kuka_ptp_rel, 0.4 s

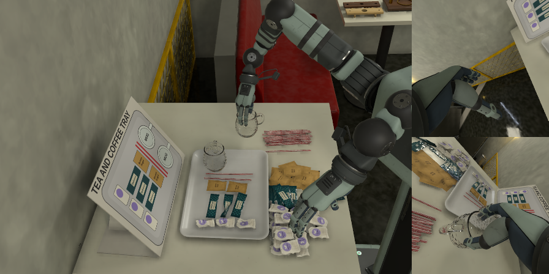R joints 139 40 -70 103 -70 -26 -84, 292 -492 121, 0 0 -100, 75 66 0, 58, tips 13 6 105, 20 76 105, 5 77 105, -8 36 47. L joints 163 21 48 113 52 -20 -3, 471 116 367, 0 0 -100, -100 0 0, 81, tips 13 10 103, 18 -89 104, 3 -89 105, -11 -90 102. Torso joints 750. Base. Camera 842 529 1065, -27 -70 -66, -91 42 -7

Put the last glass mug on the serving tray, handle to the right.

R: PTP_REL {A1 -1.28, A2 -2.29, A3 7.36, A4 -2.46, A5 2.90, A6 -8.67, A7 -7.02}
R: GRIP(43.2)
L: PTP_REL {A1 0.02, A2 0.04, A3 0.00, A4 0.09, A5 0.00, A6 0.04, A7 0.04}
